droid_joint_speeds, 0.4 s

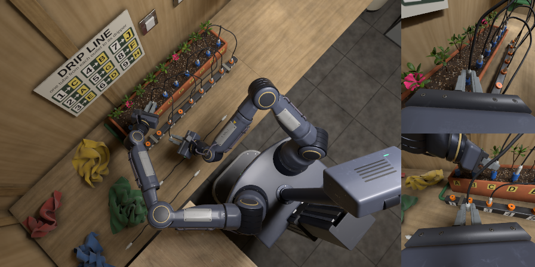R joints -24 63 34 100 -128 61 115, 514 179 116, 82 27 -50, 31 -95 0, 11. L joints 37 66 62 68 -23 41 -64, 689 134 135, 43 -75 -50, -87 -50 0, 11. Torso joints 505. Base. Camera 266 260 1307, 14 -15 -98, -72 -69 0

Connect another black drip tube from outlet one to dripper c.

[0.00, 0.00, 0.00, 0.00, 0.00, -0.01, 0.00, 1.00, 0.01, 0.04, -0.01, -0.01, -0.01, -0.01, -0.03, 1.00, 0.000, 0.000, 0.000, 0.000]
